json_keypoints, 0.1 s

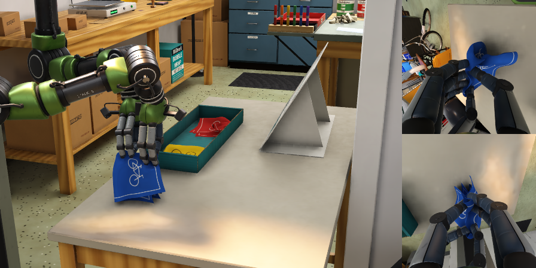R 468 8 112, 0 -17 -99, 0 -99 17, 0, tips 0 -6 147, 12 5 148, -12 8 148. L 402 12 115, 17 -66 -73, 0 74 -67, 0, tips 0 8 143, 12 -8 145, -12 -8 145. Base. Camera 1001 -1144 621, -31 89 -34, 94 33 -1
{"right": {"points": [467.8, 28.7, 230.1, 467.8, 18.1, 110.1, 467.8, -1.6, 113.6], "thumb": [0.0, -6.4, 147.1], "index": [11.5, 5.5, 148.2], "middle": [-11.5, 7.6, 147.8]}, "left": {"points": [382.2, 90.9, 202.8, 402.5, 19.4, 108.1, 402.5, 4.5, 121.4], "thumb": [0.0, 7.8, 142.9], "index": [11.5, -7.6, 145.0], "middle": [-11.5, -8.0, 144.9]}, "base": [0.0, 0.0, 0.000]}

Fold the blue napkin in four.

{"right": {"points": [467.8, 27.7, 229.9, 467.9, 17.1, 110.0, 467.8, -2.6, 113.4], "thumb": [0.0, 6.0, 141.4], "index": [11.5, -4.8, 143.5], "middle": [-11.5, -1.7, 144.1]}, "left": {"points": [382.0, 89.9, 202.8, 402.4, 18.4, 108.0, 402.3, 3.5, 121.4], "thumb": [0.0, 2.9, 140.8], "index": [11.5, -3.8, 143.7], "middle": [-11.5, -3.4, 143.0]}, "base": [0.0, 2.7, 0.000]}
